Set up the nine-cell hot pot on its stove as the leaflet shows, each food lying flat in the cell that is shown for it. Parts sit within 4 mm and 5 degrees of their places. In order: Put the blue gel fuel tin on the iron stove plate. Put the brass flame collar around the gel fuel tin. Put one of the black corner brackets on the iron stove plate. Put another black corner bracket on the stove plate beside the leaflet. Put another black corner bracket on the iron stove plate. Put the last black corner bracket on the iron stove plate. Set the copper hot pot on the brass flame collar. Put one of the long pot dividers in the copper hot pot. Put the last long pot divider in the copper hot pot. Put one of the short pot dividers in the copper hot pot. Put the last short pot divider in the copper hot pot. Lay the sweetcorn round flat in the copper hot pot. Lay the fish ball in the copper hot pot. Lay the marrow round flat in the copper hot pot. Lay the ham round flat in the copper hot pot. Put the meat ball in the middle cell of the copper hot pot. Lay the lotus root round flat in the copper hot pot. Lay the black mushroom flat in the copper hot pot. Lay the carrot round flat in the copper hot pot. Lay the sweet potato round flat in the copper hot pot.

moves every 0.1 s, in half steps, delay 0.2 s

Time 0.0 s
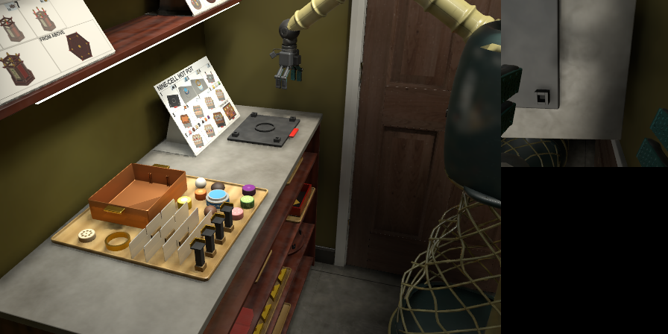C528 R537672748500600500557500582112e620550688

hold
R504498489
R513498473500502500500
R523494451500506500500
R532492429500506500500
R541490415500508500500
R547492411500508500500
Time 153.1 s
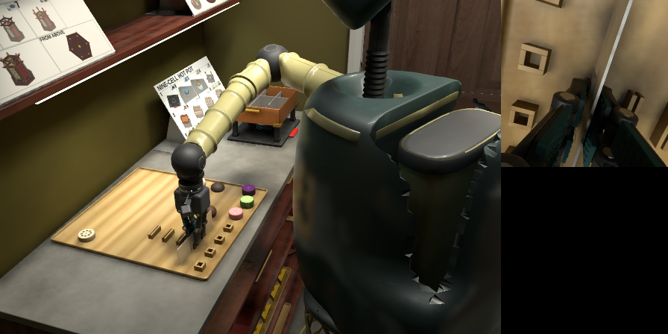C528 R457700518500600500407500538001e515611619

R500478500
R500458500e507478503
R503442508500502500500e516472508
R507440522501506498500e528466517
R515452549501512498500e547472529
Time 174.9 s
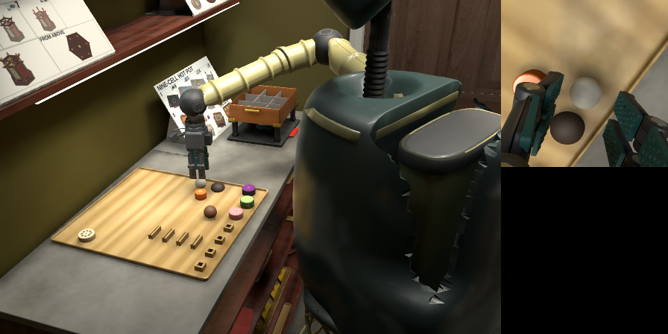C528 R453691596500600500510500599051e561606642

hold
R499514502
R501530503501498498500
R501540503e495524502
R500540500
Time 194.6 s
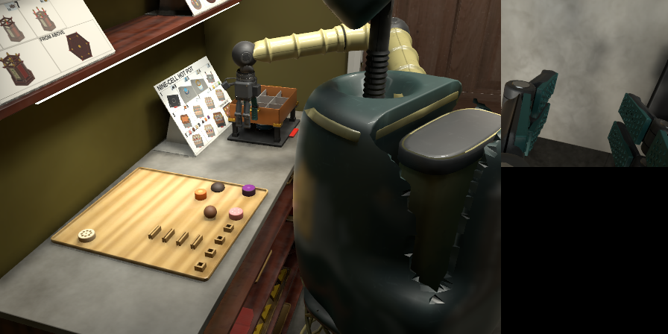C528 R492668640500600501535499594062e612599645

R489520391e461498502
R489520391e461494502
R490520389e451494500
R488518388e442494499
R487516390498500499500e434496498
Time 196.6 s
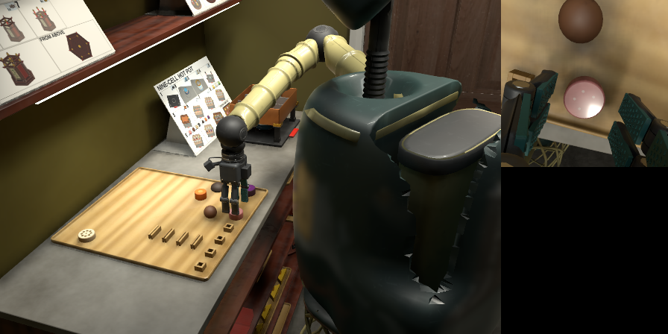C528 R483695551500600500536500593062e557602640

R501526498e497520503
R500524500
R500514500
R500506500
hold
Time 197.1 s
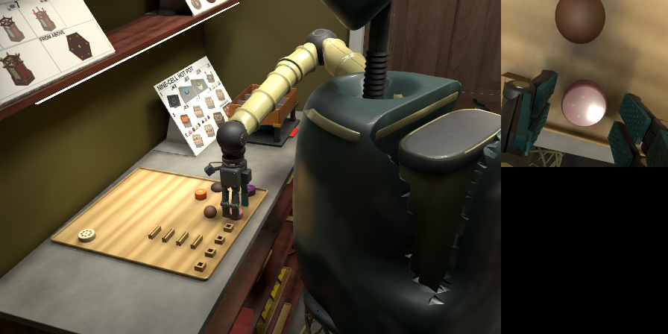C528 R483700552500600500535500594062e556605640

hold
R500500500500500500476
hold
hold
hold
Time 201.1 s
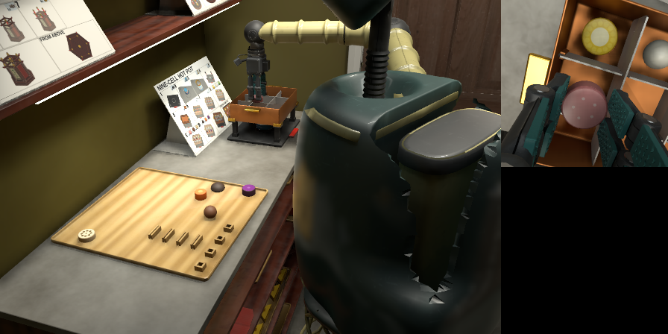C528 R503661692500600499535501593040e613599645

R499518497
R499536497
R501550498e503522503
R501554498e500526504
R500552500e499522504
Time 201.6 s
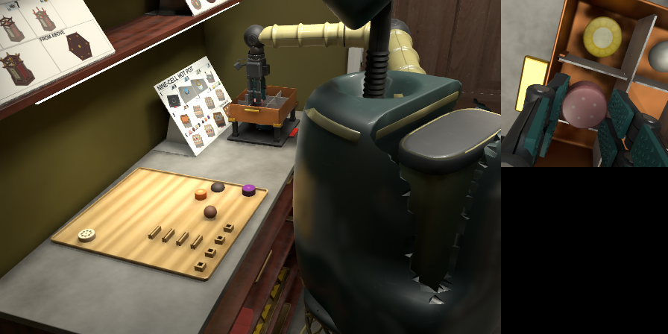C528 R502666692500600500535500594040e613600646

R500544500e499520504
R501530498
R501516498500500500505
R499506497
R499498497502500501504
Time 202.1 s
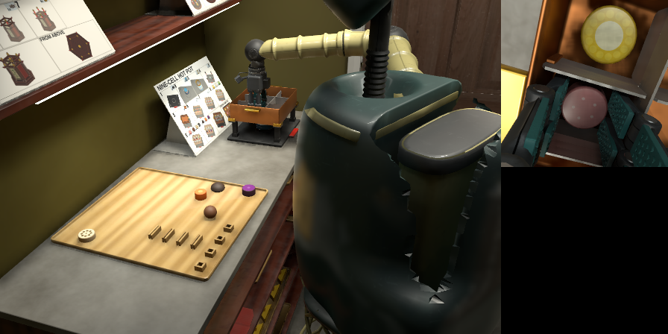C528 R503678692500600499535501594040e613606647

R500482496
R500462494
R500436494
R501424492e504474495
R496428481e504476495
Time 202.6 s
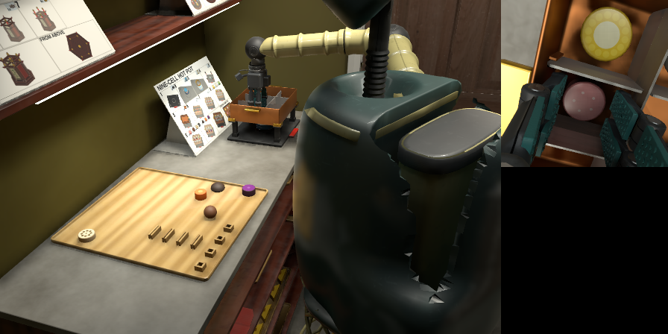C528 R503674692500600500535500593046e614604646

R491440467e501478496
R483464440e501482496
R473490414e501492498
R470510400e496498500
R470520396498500499512e491498501
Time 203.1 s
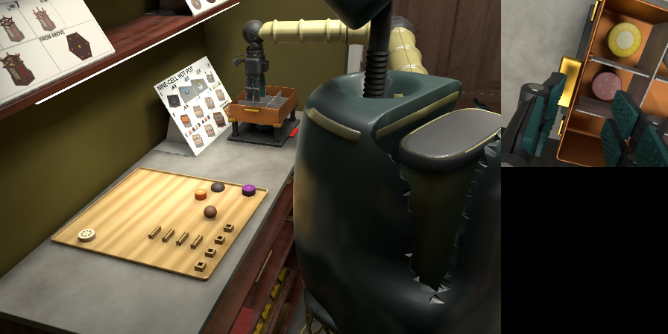C528 R500659678499600501535500594046e616598645

R470524396e487500501
R471524397e482498502
R470522394e478496502
R469522391e469498503
R467522393e463498503
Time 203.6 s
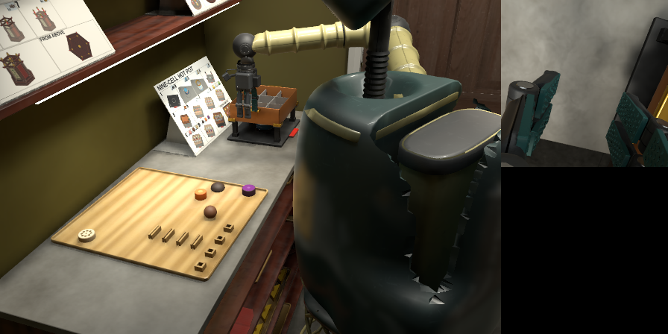C528 R492665650500600501536500593058e612597645

R466520399e458498503
R468522400e456498502
R469524398e448500501
R470524396e446498501
R471520399e445492498
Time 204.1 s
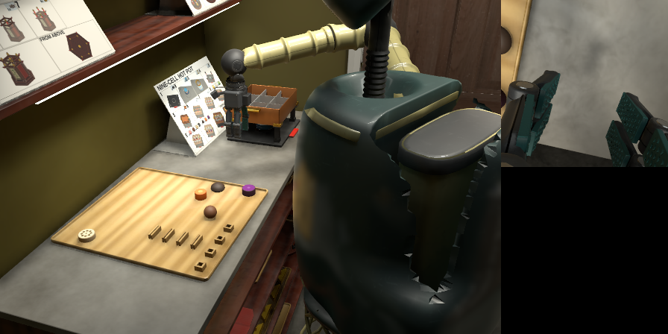C528 R484670624500600500536500593058e602596646

R473518399e441494497
R471518397e431500495
R471518397e430496492
R474518396e425494488
R477518394e425500488
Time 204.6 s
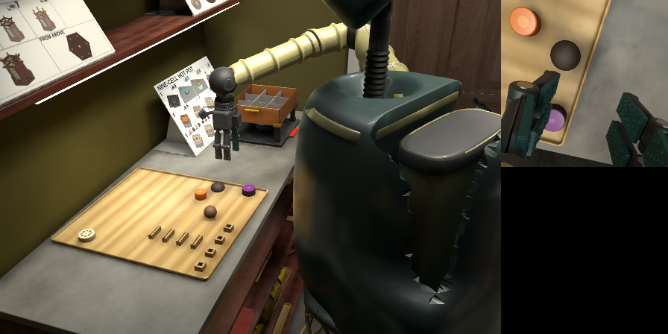C528 R476676596500600500536500593058e585595645

R474518396e417502483
R473520399e415502480
R473520404e417504476
R475528411e420508475
R479534421e426514475
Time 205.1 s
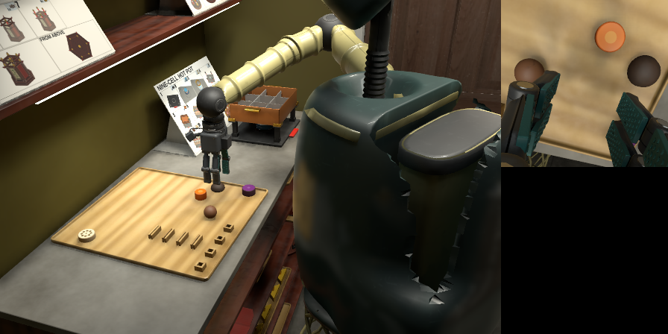C528 R468682565500600500535500593058e558594639

R484536447e446518483
R491534469e467520491
R496522488
hold
hold
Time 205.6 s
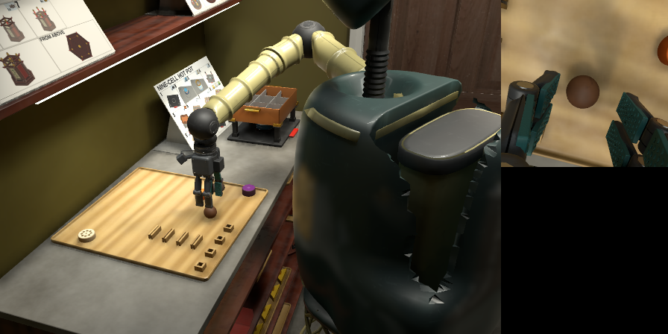C528 R464691552500600500535500594058e544598635

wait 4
R500500500
hold
hold
R500516500
R501532498
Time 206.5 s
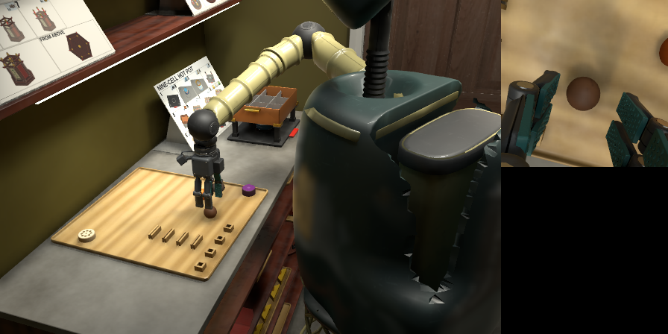C528 R464691552500600500535500594058e545598635

R501540498e491526501
R500538500e493528502
R500528500
R501514498
R501506498
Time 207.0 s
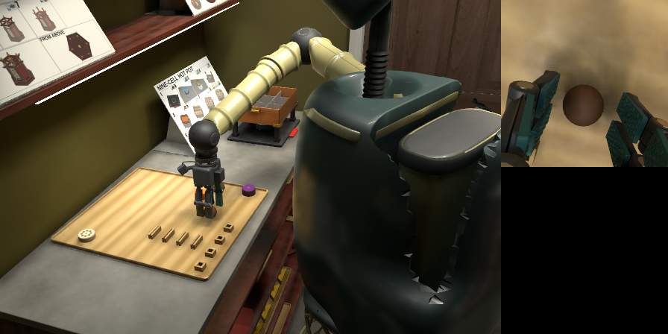C528 R464699552500600500536500593058e543603635

hold
hold
R500500500500500500476
hold
hold
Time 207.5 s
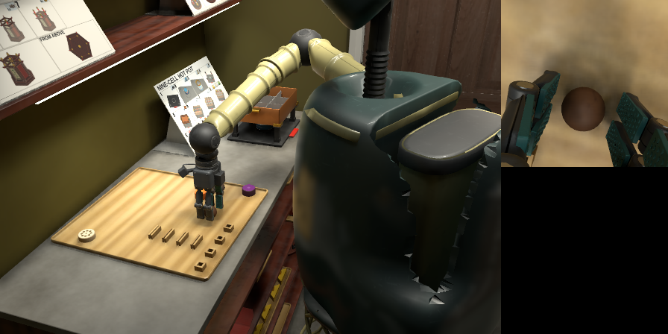C528 R464701552500600500535500593058e543604635

hold
R500496500
R503482508500500500496
R507468522
R512460547e549480517
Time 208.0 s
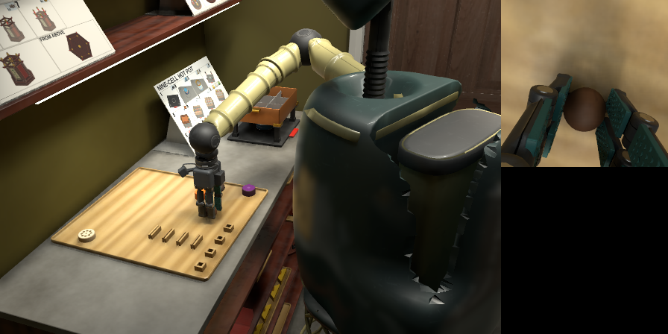C528 R464699553500600500535500594036e544602635

R517458571e570486525
R521462583e580486527
R524466589e581486523
R527468592e583486519
R531470598e589492520
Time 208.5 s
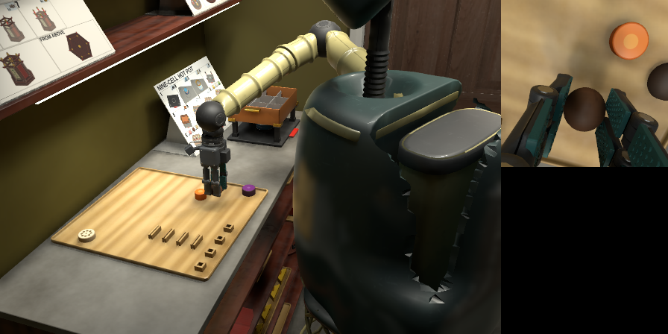C528 R469690569499600499535501593036e558598640

R532472600e588498517
R531472602e582492510
R529470601e576496508
R528470599e569500505
R526472598e561500502
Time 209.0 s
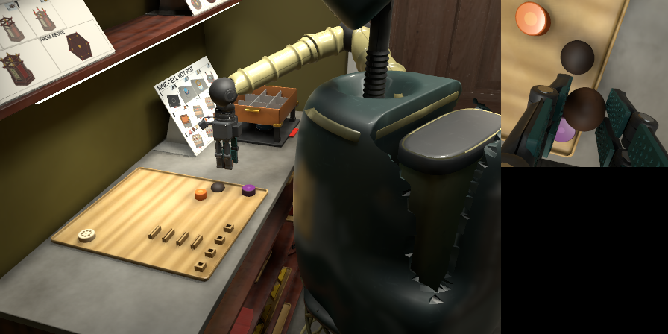C528 R477681597499600499535501594036e582596645

R524472597e558498501
R524470597e552496499
R527470596e550498498
R530470595e548500497
R530470593e542500497
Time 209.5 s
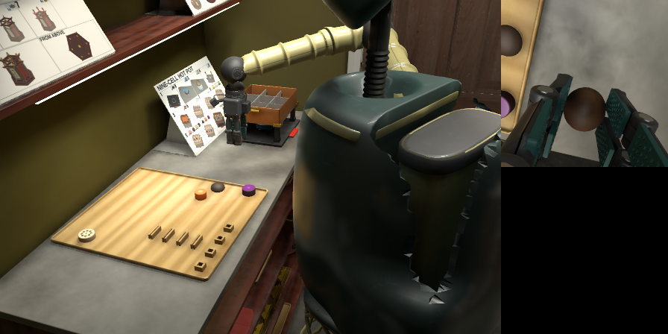C528 R485674625500600499535501594036e600596646

R532470594e540500496
R530472593e536500497
R531472598e529498496
R529472601e525500497
R530474600e518504498
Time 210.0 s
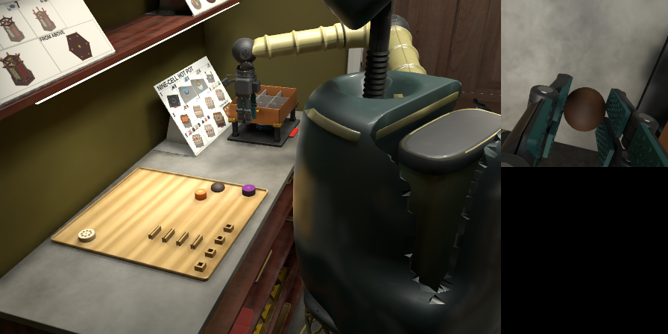C528 R493665651500600499535501594036e613597645

R529472597e511500498
R526470600e503496499
R524470599e496496500
R524470599e491496501
R525474596e489500502
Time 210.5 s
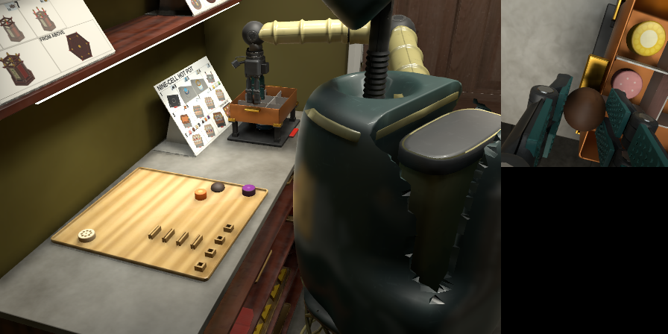C528 R502658679500600499535501594036e617597644

R523484590
R518496582
R514514568
R512530547
R509538527e493522506
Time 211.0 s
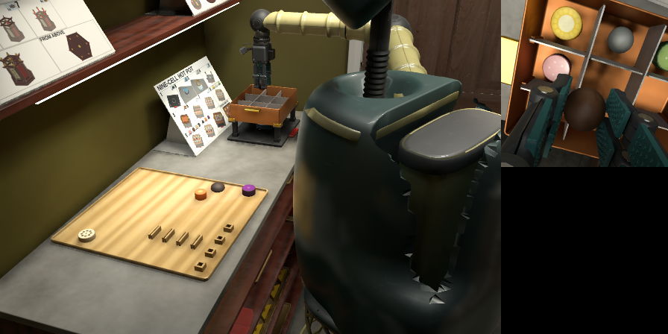C528 R509655706500600499535501593036e612597645

R502534511
R499520502
hold
R499498497
hold
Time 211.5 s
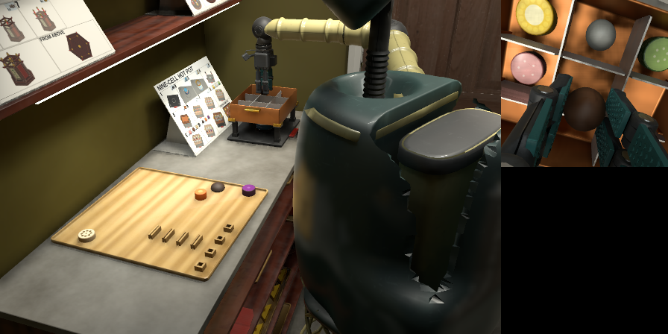C528 R510662710500600500535500593036e612600646

R500502500
R500516500
R501532498
R501546498
R500554500
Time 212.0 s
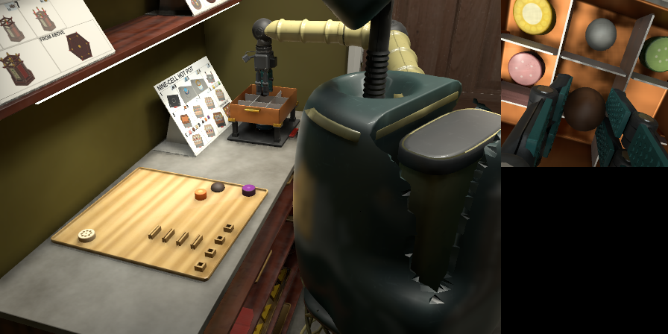C528 R510665710500600500535500593036e612602646

R500552500e498526506
R500546500
R499530497
R499516497500500500514
R499504497500500500503
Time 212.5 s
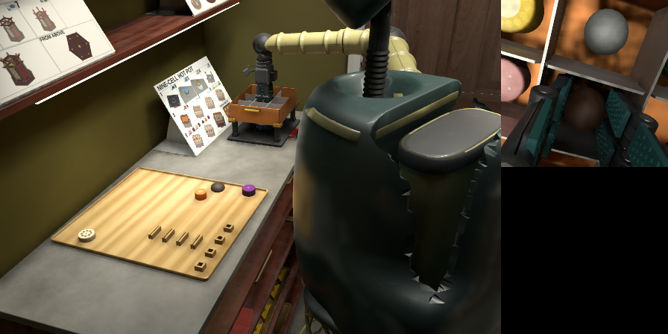C528 R510678711500600499536501593036e612606647

R499498497
R498484499
R498464499500500500504
R497442497e501480496
R495430496e500476496
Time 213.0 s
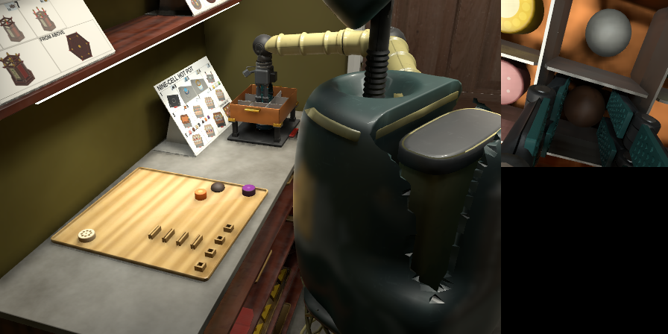C528 R510677711500600499536501593039e611606647

R492430488e497476497
R482436476e495474496
R467456453e493480497
R450476431e486484499
R441496421e478490500
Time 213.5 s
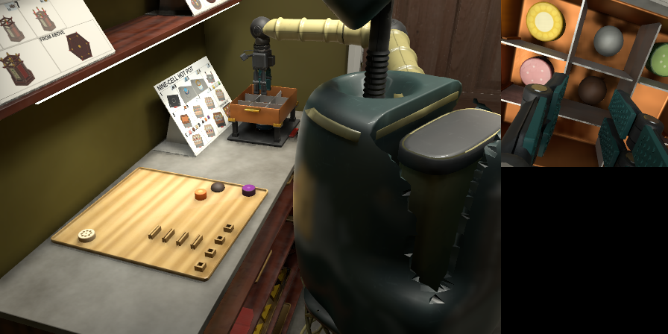C528 R507660707499600500536501593043e611600646

R438506418e471494502
R435510413e470494501
R434510410500500500500e463492501
R435510408e466494500
R439512410500500500523e461498500
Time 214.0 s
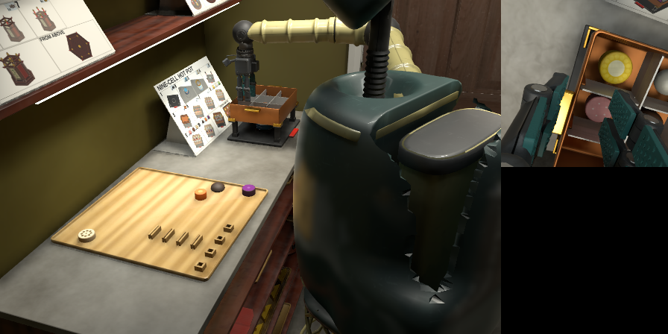C528 R491660684500600500536500593043e605597646

R437514413e455498500
R436516415497500501500e449498499
R437518413e449496498
R439518414e446498496
R437516413e440496494
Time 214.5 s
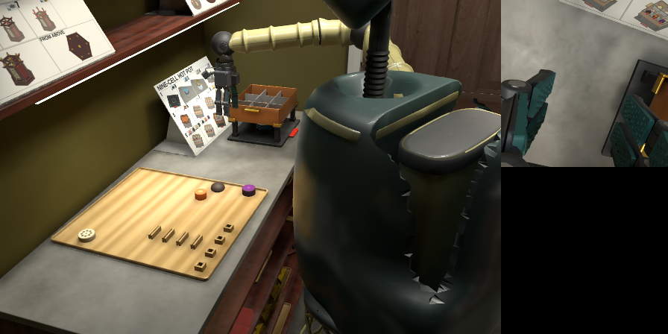C528 R473664660500600500536500593066e593595646

R435514414e436498492
R435514413e433500491
R439514414e433502489
R437516413e430500486
R438518416e429500483
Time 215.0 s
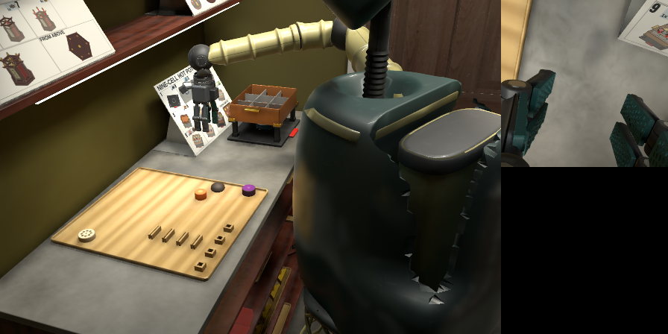C528 R455669636500600500536500593066e576595644

R437518413e428502481
R438516411e427504478
R438514411e422504474
R437512413e425502471
R437512413e422504468
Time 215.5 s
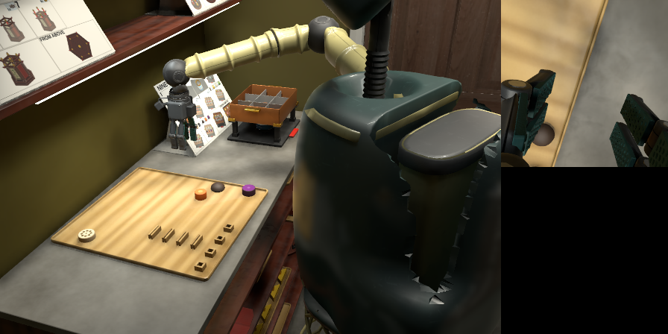C528 R438673613500600500536500593066e556595639

R437512413e422504463
R437514413e425508462
R437516413e420508456
R437516413e425512456
R439518414e424512451
